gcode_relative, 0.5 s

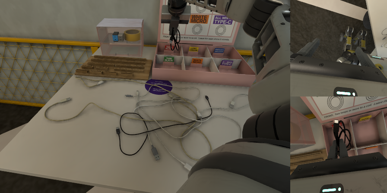R 548 -592 153, 35 -39 -85, -74 -67 0, 8. L 233 329 412, 0 0 -100, 0 -100 0, 110. Base. Head -40 42. Camera 104 -54 363, 57 -48 -67, -64 -77 0

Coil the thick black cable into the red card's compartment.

T1 G91 G1 X15.7 Y-0.1 Z-65.9 A5.1 B4.3 C0.4 S0.1
